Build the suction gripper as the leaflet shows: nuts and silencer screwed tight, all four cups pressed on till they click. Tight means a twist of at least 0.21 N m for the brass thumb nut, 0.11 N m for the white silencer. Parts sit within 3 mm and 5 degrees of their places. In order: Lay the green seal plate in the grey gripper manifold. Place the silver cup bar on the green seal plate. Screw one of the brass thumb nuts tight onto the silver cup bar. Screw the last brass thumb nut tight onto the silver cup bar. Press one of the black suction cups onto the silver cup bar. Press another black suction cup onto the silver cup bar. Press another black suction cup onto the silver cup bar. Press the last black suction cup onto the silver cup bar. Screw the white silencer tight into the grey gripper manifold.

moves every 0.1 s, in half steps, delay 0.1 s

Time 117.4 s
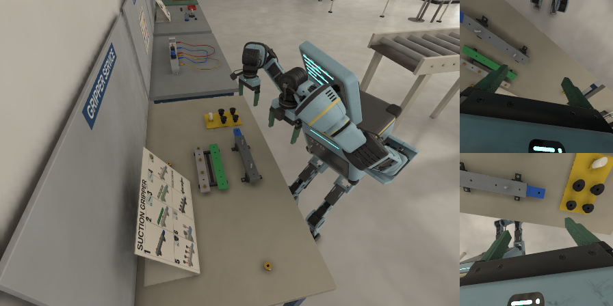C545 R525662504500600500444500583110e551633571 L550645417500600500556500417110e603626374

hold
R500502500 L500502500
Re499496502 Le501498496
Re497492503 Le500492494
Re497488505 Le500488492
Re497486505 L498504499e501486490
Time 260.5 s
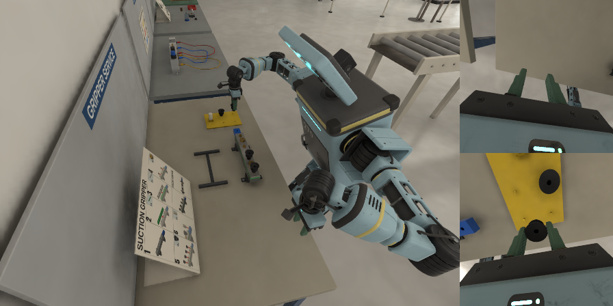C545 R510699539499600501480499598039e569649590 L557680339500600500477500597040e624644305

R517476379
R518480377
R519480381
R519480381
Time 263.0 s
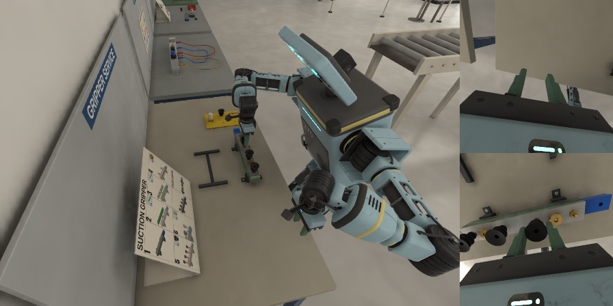C545 R520696462500600500480500598039e520651539 L557680339500600500477500597040e624644305

R500512500
R500512500
R500512500
R500512500
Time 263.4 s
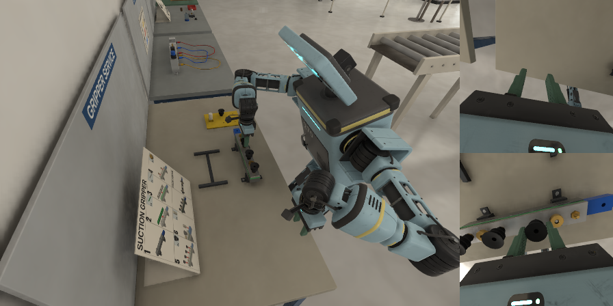C545 R520698462500600500480500598039e520652539 L557680339500600500477500597040e624644305

R500500500
hold
hold
hold
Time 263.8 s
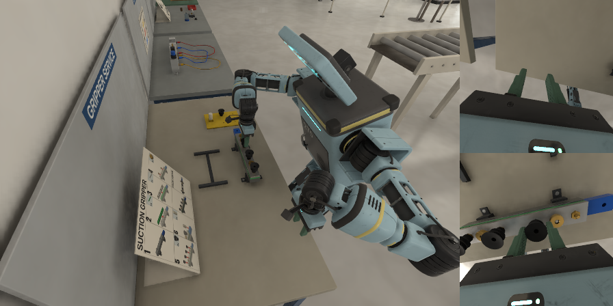C545 R520698462500600500480500598039e520652539 L557680339500600500477500597040e624644305

hold
hold
R498500500500500500516
hold
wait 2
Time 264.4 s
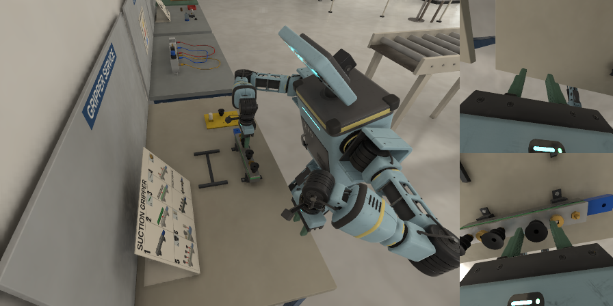C545 R520698462500600500480500598055e520652539 L557680339500600500477500597040e624644305

R500498500
R500474500
R499448504
R489450534
R474470574500500500505
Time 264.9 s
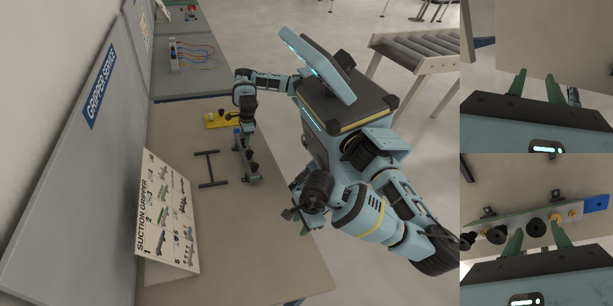C545 R519690465500600500480500598055e521648541 L557680338500600500477500597040e624644305

R463496605
R459516616
R458526620500500498497
R461524616e567504590
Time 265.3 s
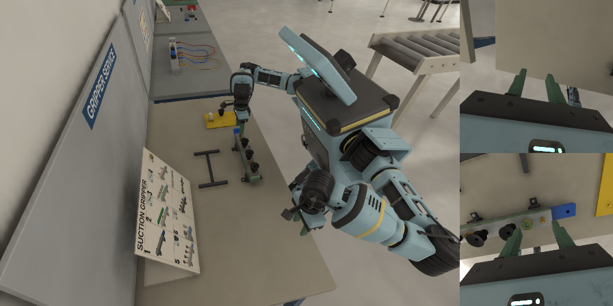C545 R512691485500600500479500598060e532650562 L557680339500600500477500597040e624644305

R459526618e569500580
R459526618
R459528618
R459526616
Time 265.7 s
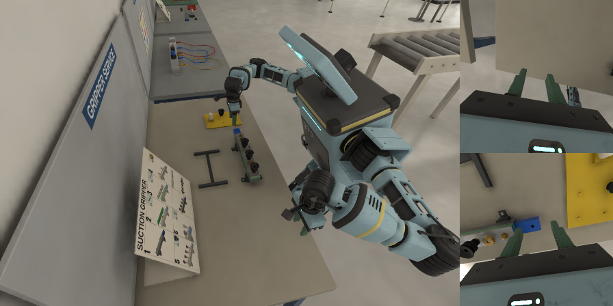C545 R504697511501600500479500598057e547651577 L557680339500600500477500597040e624643305

R457524616
R459524618
R461526614
R463524609
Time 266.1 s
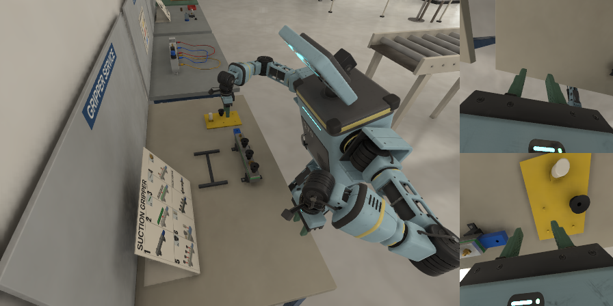C545 R495702536501600500480500598057e557651584 L557680339500600500477500597040e624643305

R467520589
R474514566
R485508540
hold
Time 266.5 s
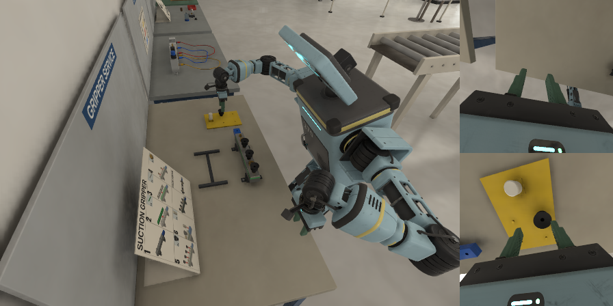C545 R489706554501600500479500598057e559652585 L557680339500600500477500597040e624643305

hold
hold
hold
hold
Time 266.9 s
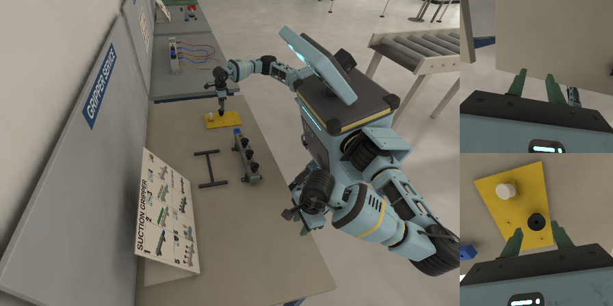C545 R489706555501600500480500598057e560652585 L557680339500600500477500597040e624643305

R498514500
R498528500
R500536500
R500534500
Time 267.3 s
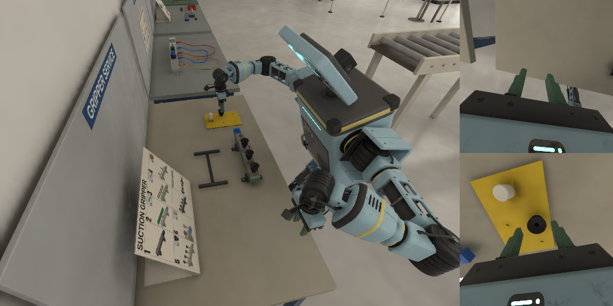C545 R489712555501600500480500598057e559653585 L557680339500600500477500597040e624643305

R500530500
R500526500
R500516500
hold
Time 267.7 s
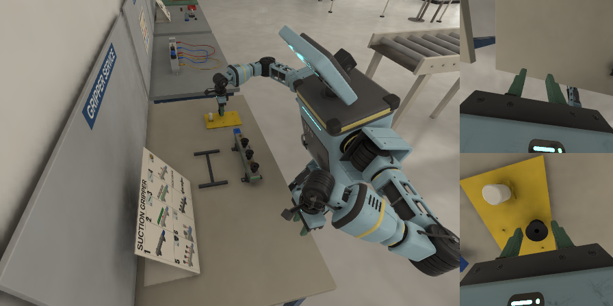C545 R489716554501600500480500598057e559654585 L557680339500600500477500597040e624643305

hold
R502500500500500500460
R500500502500500500460
R500500502500500500460
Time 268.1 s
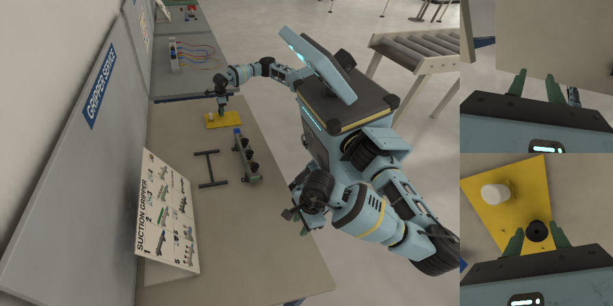C545 R489716555501600500480500598041e559654585 L557680339500600500477500597040e624643305

R500500500500500500460
hold
hold
R500478498
R502454492
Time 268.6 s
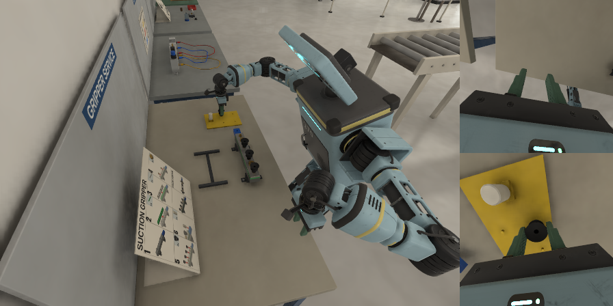C545 R489715554501600500479500598039e559654585 L557680339500600500477500597040e624643305

R514442462e502484502
R528446428500500500500e491484496
R537454404e482490490
R544460391e473494484
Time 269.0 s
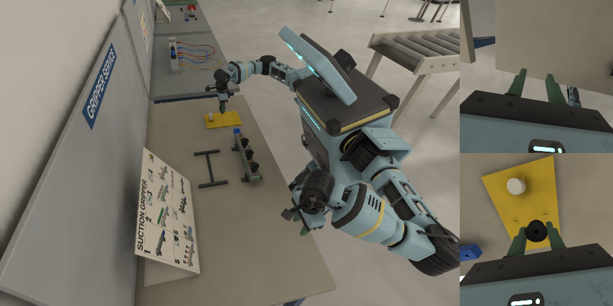C545 R492704544500600500480500598039e558651584 L557680339500600500477500597040e624644305

R547466385
R547466383
R545464383
R544466387
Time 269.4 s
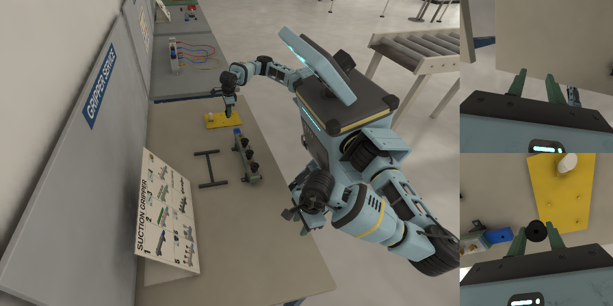C545 R502697520500600501480499598039e548650578 L557680339500600500477500597040e624644305

R545466385e438488446
R547468385
R543474395
R538488406
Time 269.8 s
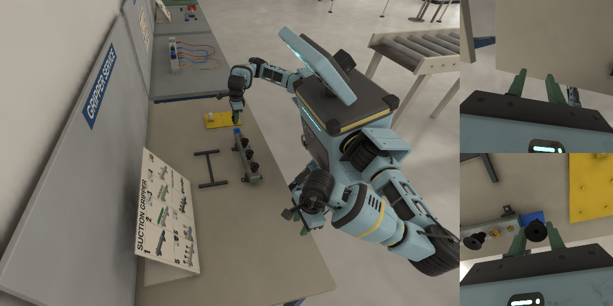C545 R512690495500600501480499598039e535648565 L557680339500600500477500597040e624644305

R526512436
R513532470
R504528491
R500510498500500502500
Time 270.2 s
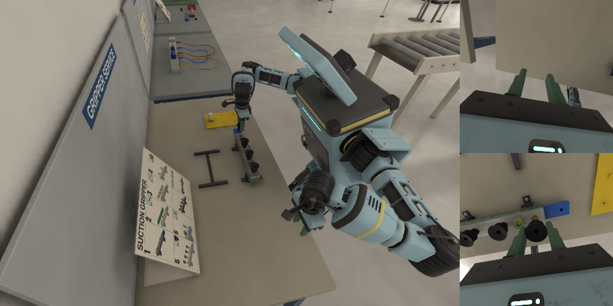C545 R516693484500600500480500598039e530650558 L557680338500600500477500597040e624644305

R500500500500500502500
hold
hold
hold
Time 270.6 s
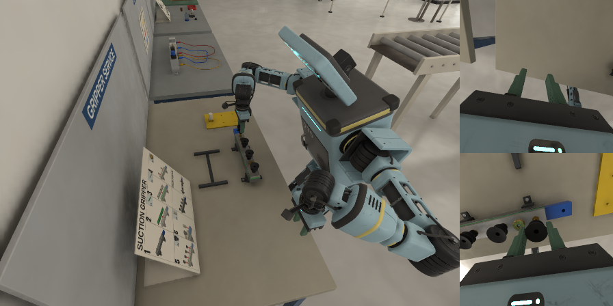C545 R516693484500600500480500598039e530650558 L557680339500600500477500597040e624644305

R498500500
R497500497
R498504498
R500508498
R500512500
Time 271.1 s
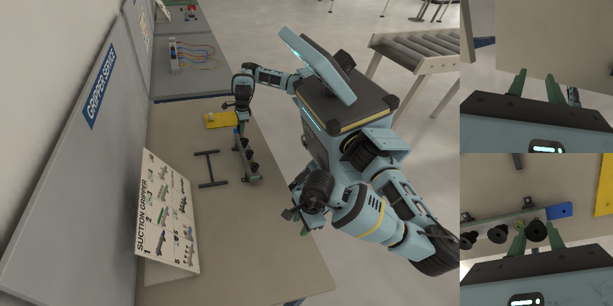C545 R516694483500600500480500598039e530651558 L557680339500600500477500597040e624644305

R500512500
R500510500
R500510500
R500512500
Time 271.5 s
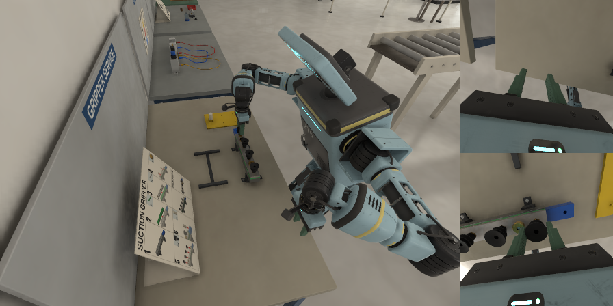C545 R516697483500600500480500598039e530652558 L557680339500600500477500597040e624644305

R498512500
R498512500
R498512500
R498512500
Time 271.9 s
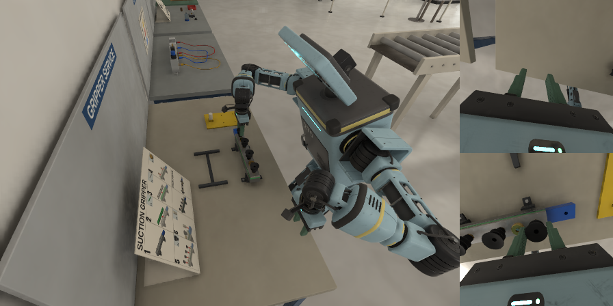C545 R516698483500600500480499598039e530653558 L558680339500600500477500597040e624644305

R498500500500500500500
hold
hold
hold
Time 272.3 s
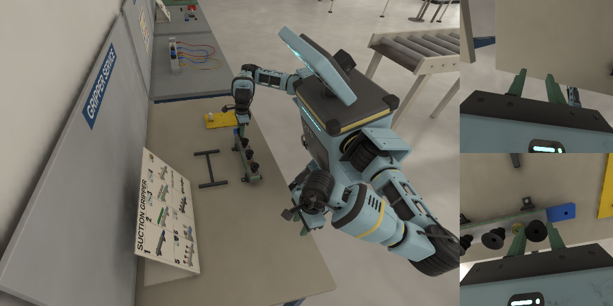C545 R516698483500600500480500598039e530653558 L558680339500600500477500597040e624644305

hold
hold
R498500500500500500516
hold
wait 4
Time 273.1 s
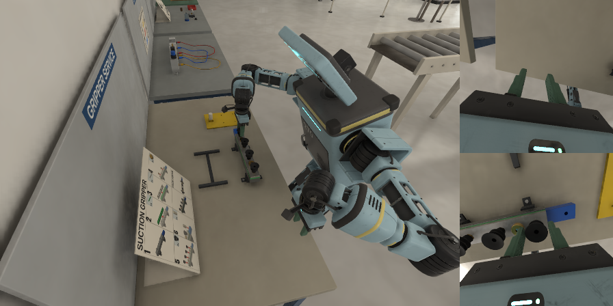C545 R516698483500600500480500598055e530653558 L557680339500600500477500597040e624644305

R500498498
R500474500
R499448504
R477450530498504500500
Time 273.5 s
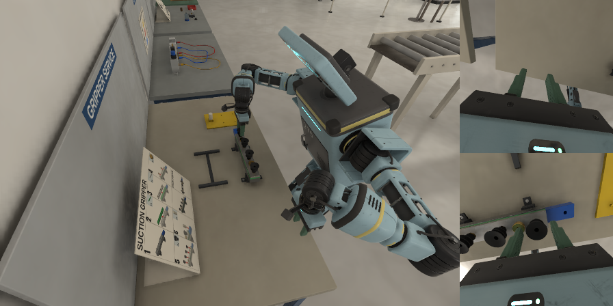C545 R515691484500600500480500598055e530650558 L557680338500600500477500597040e624644305

R451474567500508500488
R431502592500510500500
R424522600500510500500
R424532600500508500500
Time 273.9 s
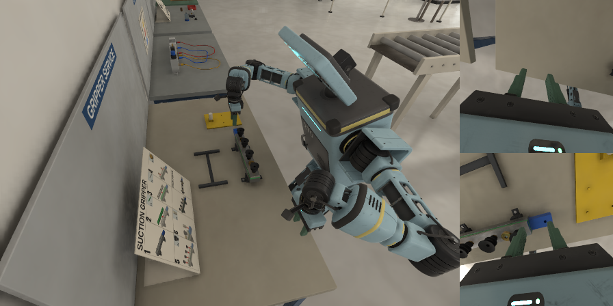C545 R503692501500600500486500599043e537650568 L557680339500600500477500597040e624644305

R424532600500510500500e535502536
R424532600500510500500
R424532600502510502500
R426534599502510500500
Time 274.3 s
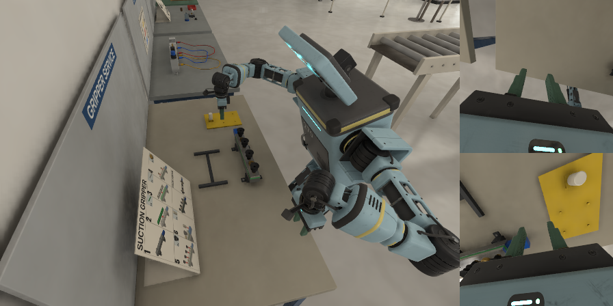C545 R485699525500600500494500600043e543652574 L557680339500600500477500597040e624644305

R430530591502508500500
R441526575500506502500
R455520560500506502500
R475512533
